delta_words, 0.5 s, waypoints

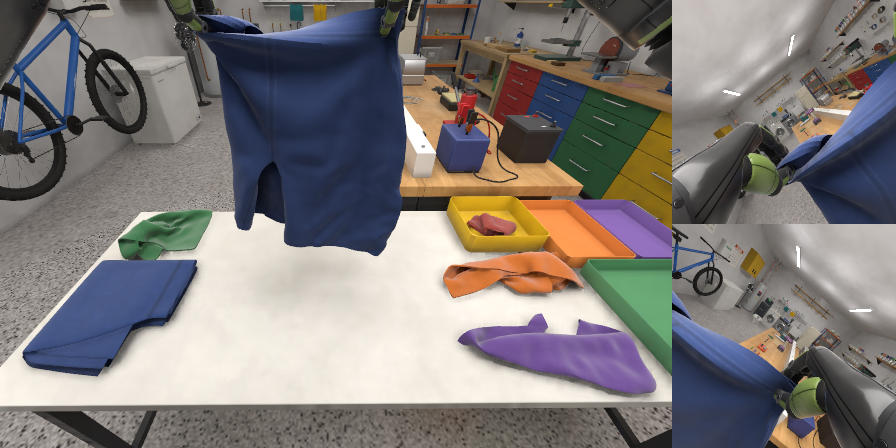R 76 31 536, -7 89 45, -15 -45 88, 0, tips 17 42 123, 21 58 126, 4 55 125, -13 50 122, -27 53 109. L -202 34 537, 10 81 58, -13 59 -79, 0, tips 18 -42 123, 21 -58 125, 4 -55 124, -13 -52 122, -28 -55 109. Base. Head 0 38. Camera 622, 0 62 79, 100 0 0

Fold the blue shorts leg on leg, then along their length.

R right 18 down 20 away 107 tipaway 9 cw 1 tipleft 2t500508497i499491497m500497499r500500500 L right 19 down 36 away 105 tipaway 6 ccw 3 tipright 1t499490496i499509497m500502499r500500500l500500500 B500500500 E500501
